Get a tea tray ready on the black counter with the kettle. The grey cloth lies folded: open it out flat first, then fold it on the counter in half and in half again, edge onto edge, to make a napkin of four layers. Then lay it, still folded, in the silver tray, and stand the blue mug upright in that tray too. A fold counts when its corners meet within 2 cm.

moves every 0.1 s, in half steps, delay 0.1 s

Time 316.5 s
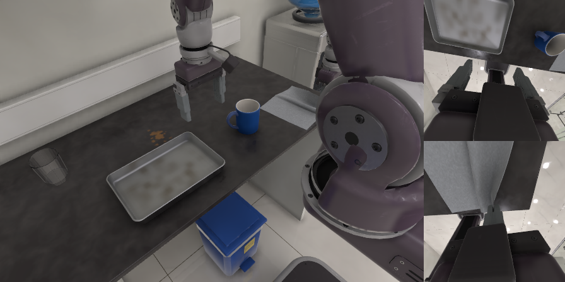C542 R588641445500600500569500573002e595518422 L489594384500600500577500564094e512483345

R449524443
R450520441
R451516440
R458512449
R468510461500500500511
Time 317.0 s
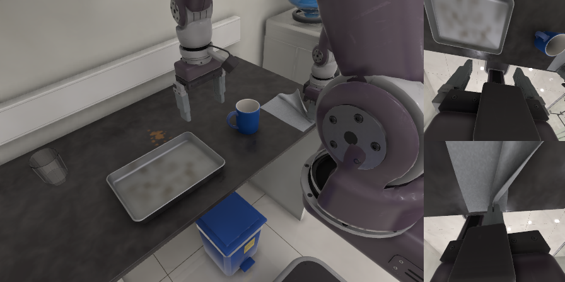C542 R575646431500600500569500573002e583521417 L489594384500600500577500564094e512483345

R480506475
R491500486500500500512
R493496491
R492490493499500502506
R492468503
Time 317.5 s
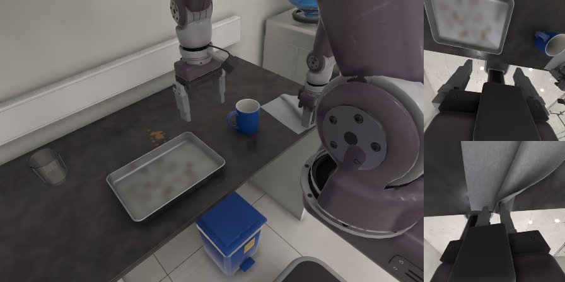C542 R572646427500600500569500573032e579521414 L489594384500600500577500564094e512483345

R494446521500500500504
R496452554
R498472587500500500504
R501484606
R502486608500500500504
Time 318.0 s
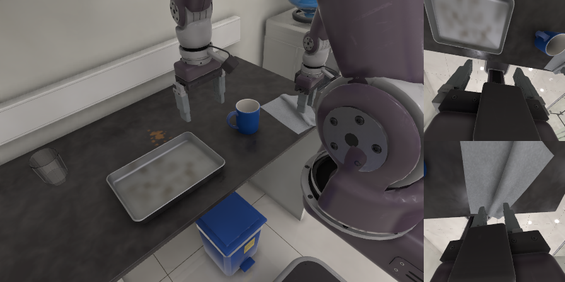C542 R570637446500600499569501573044e583516419 L489594384500600500577500564094e512483345

R501484606
R500484597
R501490558
R501494520
hold
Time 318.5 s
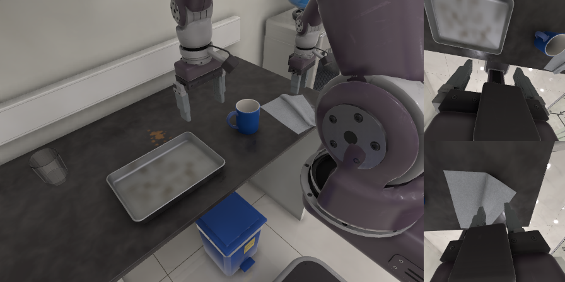C542 R570635463500600499569501573044e586521425 L489594384500600500577500564094e512483345

hold
hold
hold
R522522526500496500494
R542544551500492500491
R543558554500492500500
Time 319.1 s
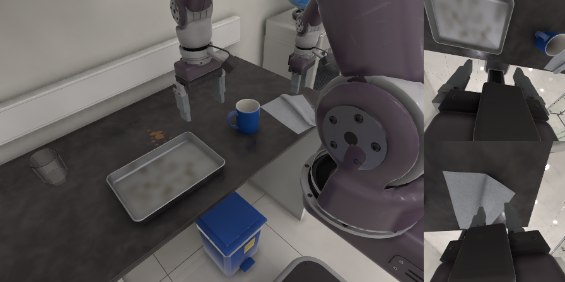C542 R574639467500600499567500575035e589527428 L489594384500600500577500564094e512483345

R531558540502494501500
R518546520
R507532503503500499493
R498514495
R495504491502500501494
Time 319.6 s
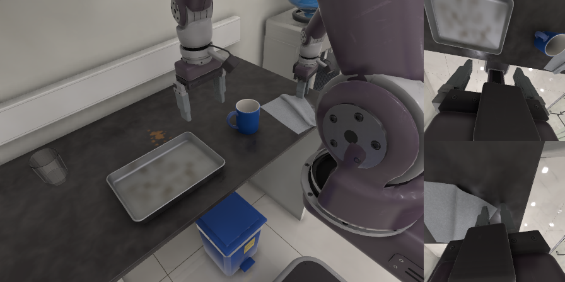C542 R579649473500600499565500576027e591538431 L489594384500600500577500564094e512483345

R495504491
R495504491500500500492
R496504490
R496504490500500500495
R494504489
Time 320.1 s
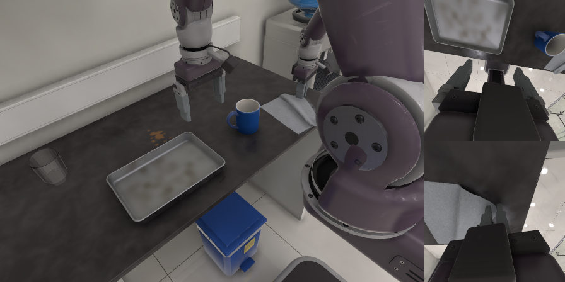C542 R577649472500600500565500576006e591538430 L489594384500600500577500564094e512483345

R496504490500500500495
R496504488
hold
R497504490
R497500492498502499500
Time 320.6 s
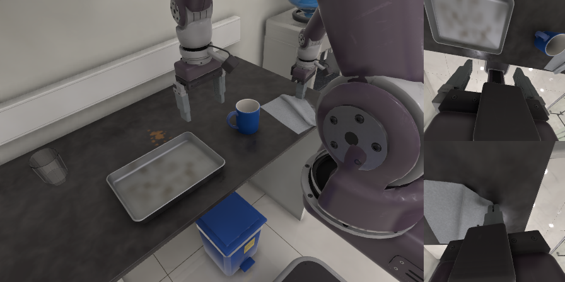C542 R576649471500600501565500576002e590537430 L489594384500600500577500564094e512483345

R491476490498512499500
R482448491500524500500
R470430488500534500500
R460432482498540499500
R449444477498544499500
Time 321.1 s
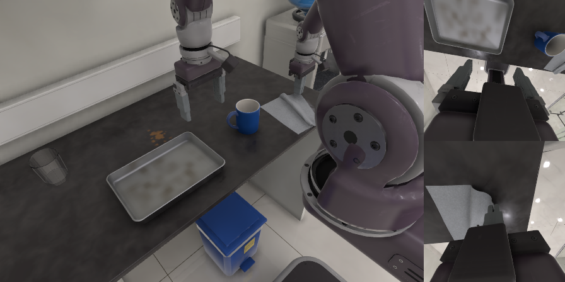C542 R571639469500600501578500563001e586526427 L489594384500600500577500564094e512483345

R440458478500546500500
R432480475500550500500
R429500474500552500500
R431520473500550500500
R433534473500550500500
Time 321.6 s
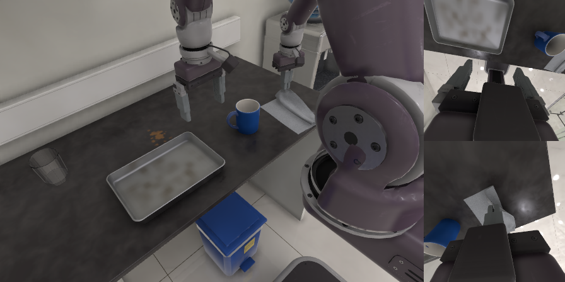C542 R555634463500600501597499524001e576525422 L489594384500600500577500564094e512483345

R442546477499546502500
R454550482499542502500
R465546486500538500500
R474536490502530501512
R483520493501518503500
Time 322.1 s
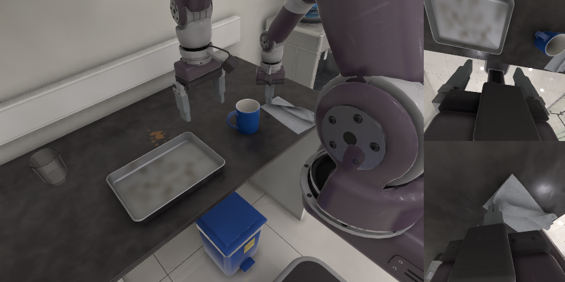C542 R542645458501600499599499485001e569537420 L489594384500600500577500564094e512483345

R490506498501506503517
R491496501
R491490501500498500505
R498466495500494500500
R514446486500488500504
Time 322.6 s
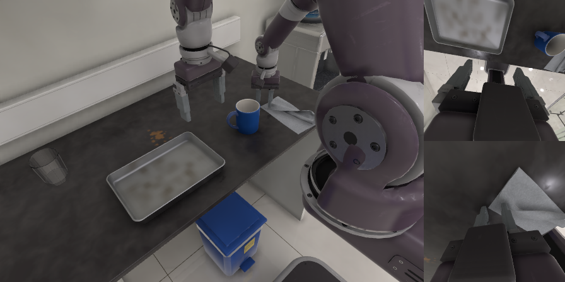C542 R539646458500600500598500481031e568537420 L489594384500600500577500564094e512483345

R543452468500476500500
R573470452500462500504
R588482442500456500500
R590484441498454499505
R588486442498454499500
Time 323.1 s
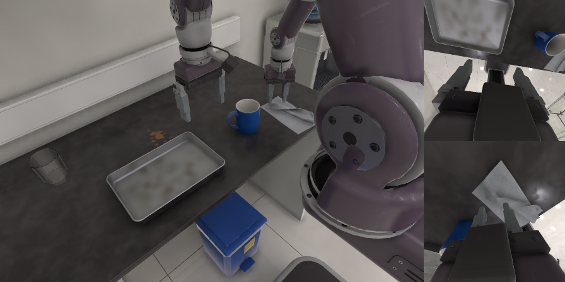C542 R556637446500600501599500514044e575519417 L489594384500600500577500564094e512483345

R582486444498456499500
R553490463498472499500
hold
hold
hold
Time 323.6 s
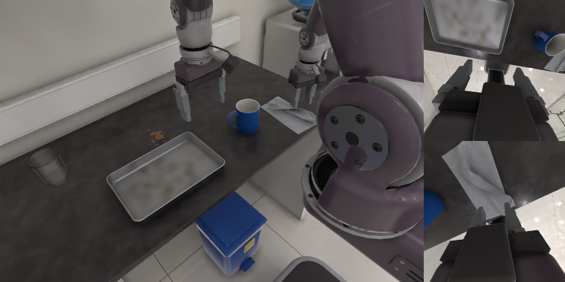C542 R567635439499600500594501534044e581514416 L489594384500600500577500564094e512483345

hold
R527504496500486500495
R552510493500474500491
R561514492500468500500
R557512492500468500500
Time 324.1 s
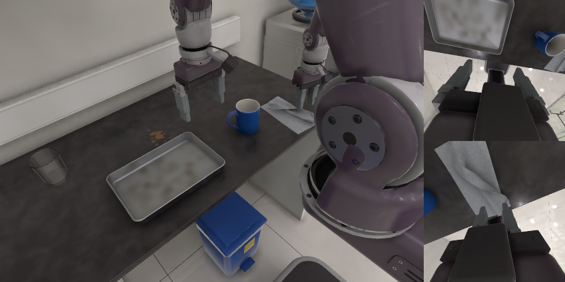C542 R574637439500600499589500545035e586515418 L489594384500600500577500564094e512483345

R536508495500480500500
hold
hold
hold
hold
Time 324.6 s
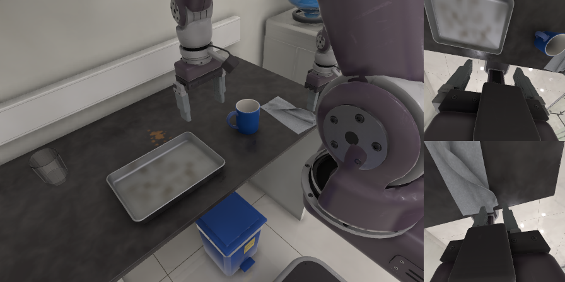C542 R580639439500600499584500555035e588515419 L489594384500600500577500564094e512483345

R504526501499500504500
R505554504497500507500
R503554503497500507500
R500536500499500504492
R498516495
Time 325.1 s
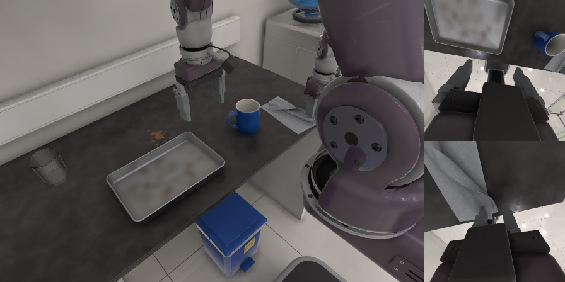C542 R580648440496600497583505555035e590525422 L489594384500600500577500564094e512483345

R494504493500500500489
R494498493
R494498493502500501492
R493500495
R493500495500500500496
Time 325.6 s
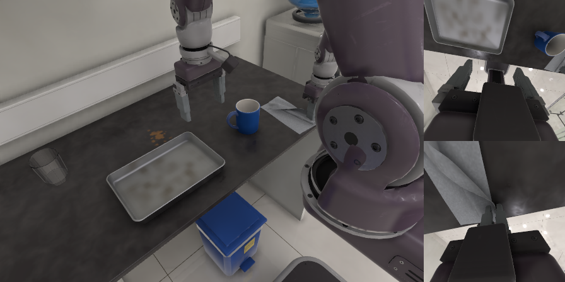C542 R579649438496600498583505555012e589526421 L489594384500600500577500564094e512483345

R494500493
R494500493500500500495
R494500493
R496500494
R498500495
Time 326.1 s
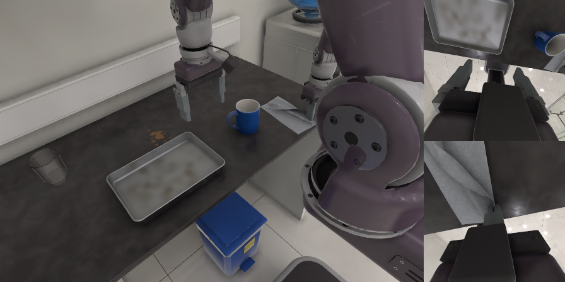C542 R577649437496600497583505555002e587525421 L489594384500600500577500564094e512483345

hold
R501492498
R501482498
R501468498
R499462497
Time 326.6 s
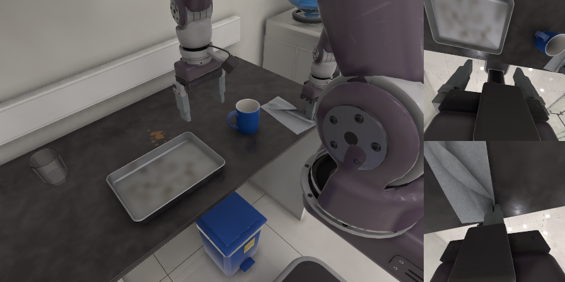C542 R577647437496600497583505555002e588522420 L489594384500600500577500564094e512483345

R500472496
hold
hold
hold
hold
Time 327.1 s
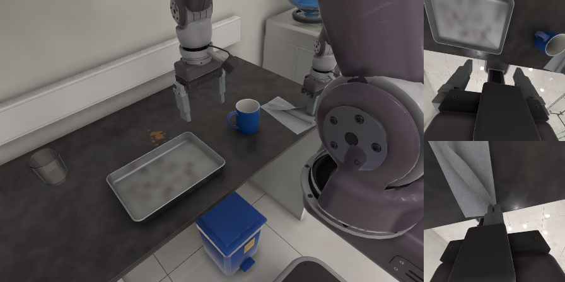C542 R577643437496600497583505555002e588519419 L489594384500600500577500564094e512483345

R498476495
R493456491
R484452481501500498500
R476462469501500496500
R468482461
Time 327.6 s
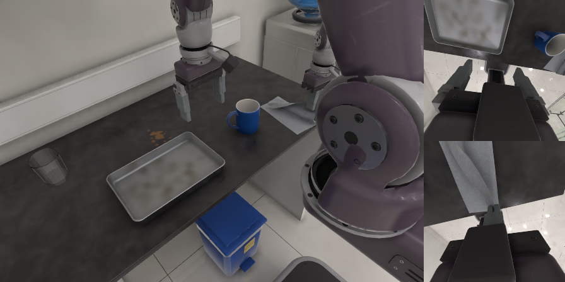C542 R574635434497600498583504555002e585511415 L489594384500600500577500564094e512483345

R465504458501500498500
R467522459501500498500
R470532462501500498500
R476540469501500498500
R482542476503500499500
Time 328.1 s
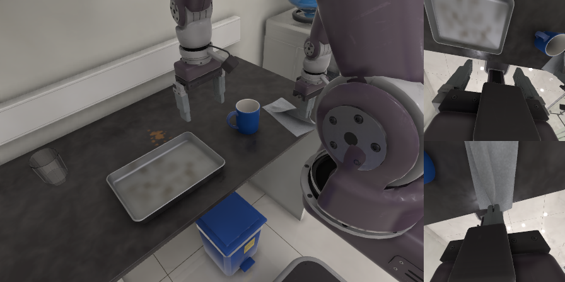C542 R566639424499600499583501555002e575515412 L489594384500600500577500564094e512483345

R488538482
R490530487502500501511
R493516491500500500500e492520493 Le497502501
R492504493500500500518e495508491
R492496493e493500491
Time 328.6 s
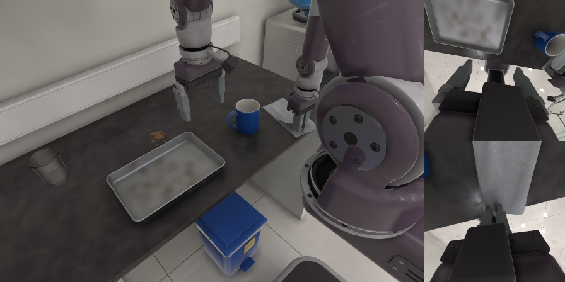C542 R563647421500600500583500555025e571522411 L489594384500600500577500564094e512483345

R492490493500500500505
R494468500
R497446514500500500505
R510450545
R522470573500500500504
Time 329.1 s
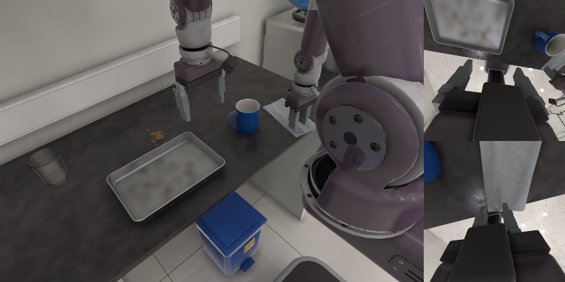C542 R561640422500600500583500555036e573514410 L489594384500600500577500564094e512483345

R529480589
R530480592500500500504
R530480592
R529482585501500498500
R518486552
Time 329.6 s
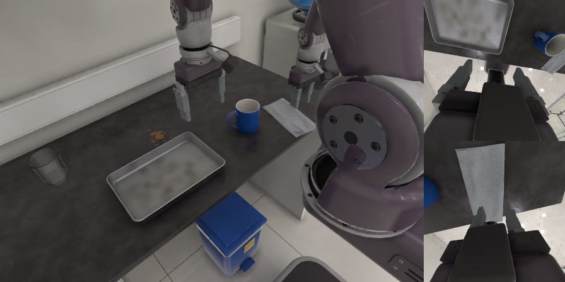C542 R569634448500600499583501555044e583515420 L489594384500600500577500564094e512483345

R508492518
R502498501
hold
R499498497502494501500
R493500491500468500500
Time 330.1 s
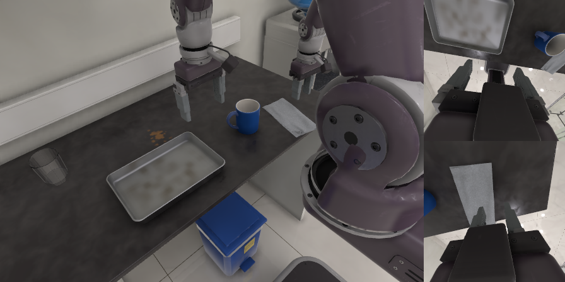C542 R570633450500600500583500556044e584515421 L489594384500600500577500564094e512483345

R487502484500440500503
R483502483500424500500
R483500483500422500500
R482500480500420500500
R482502480499420502500
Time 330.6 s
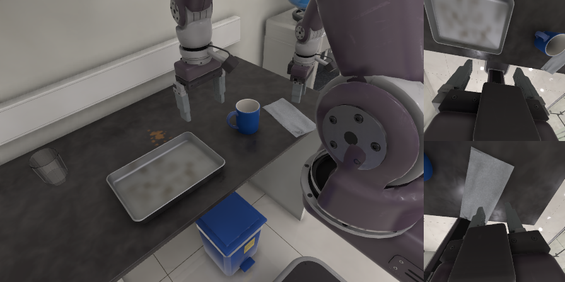C542 R566634447500600500540500592047e580515419 L489594384500600500577500564094e512483345

R483502483499420502500
R483502483500422500503
R483500483500422500500
R483500483499426502500
R489500489499452502500
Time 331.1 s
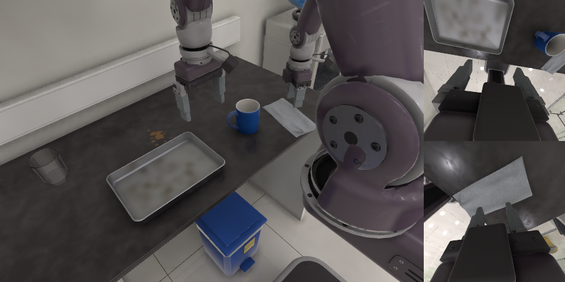C542 R561635442500600500463500593050e577515417 L489594384500600500577500564094e512483345

hold
R501498498
hold
hold
hold
R506508481498528499489
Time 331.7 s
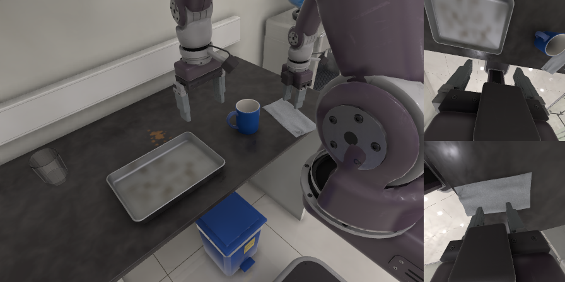C542 R560635442500600500456500590050e577515416 L489594384500600500577500564094e512483345

R511520461498556499477
R513524451496568499500
R512524453496568500489
R511524455496568500500
R514524454496566500493
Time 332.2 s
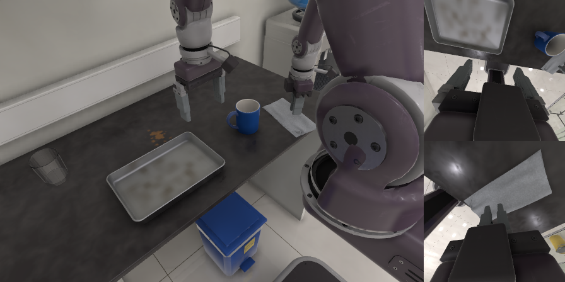C542 R563642431499600496511504599015e576518415 L489594384500600500577500564094e512483345

R513524458496562500500
R510526463496554500500
R504526478497534501500
R503526488500512500508
R500516494500500500500
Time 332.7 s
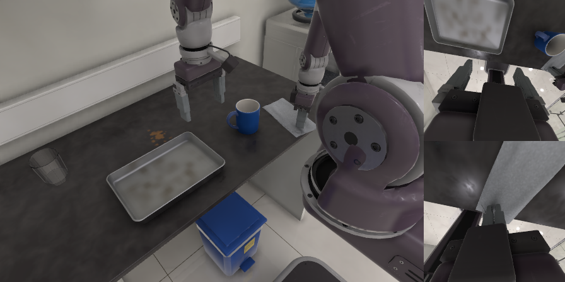C542 R565648424497600494548506588007e576524414 L489594384500600500577500564094e512483345

R497504492500498500509
R496502490
R496502490500500500509
R496500488
R496500490499500502508
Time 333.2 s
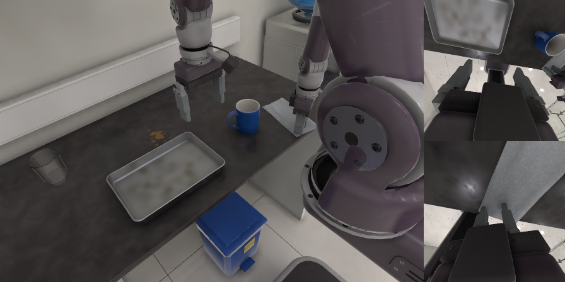C542 R564649422497600495548506588033e574524413 L489594384500600500577500564094e512483345

R496500490
R496500490497498501509
R494500487
R496500490
R497500490500500500500
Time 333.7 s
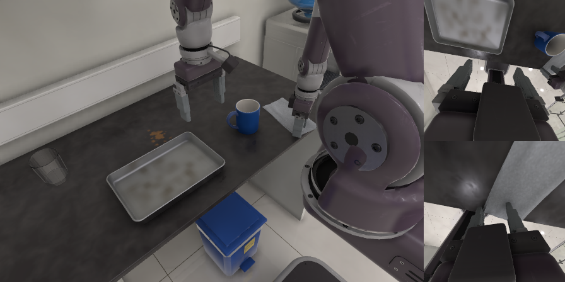C542 R563649420497600494547506588050e574524411 L489594384500600500577500564094e512483345

R500498496
R501484496
R501470503500496500500
R496468520500474500500
R495474539502450501500
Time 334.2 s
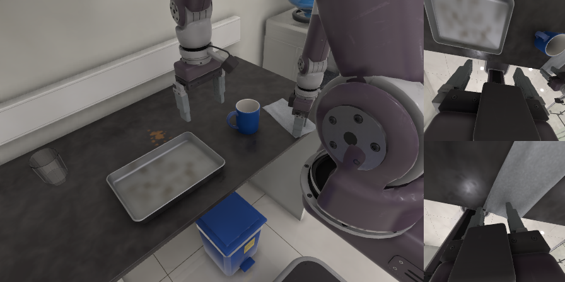C542 R562645420497600495545506589050e573520412 L489594384500600500577500564094e512483345

R493476549504436501500
R495476552504434500500
R493476551504436500500
R495476552504436500500
R493478549506436500500
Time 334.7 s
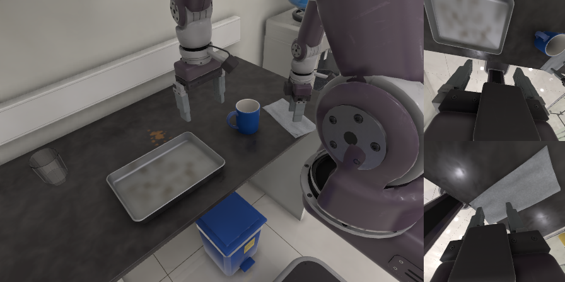C542 R560638434500600497483503599050e575516415 L489594384500600500577500564094e512483345

R494478547506440500500
R497486529504462500500
hold
R501498498500498500500
hold
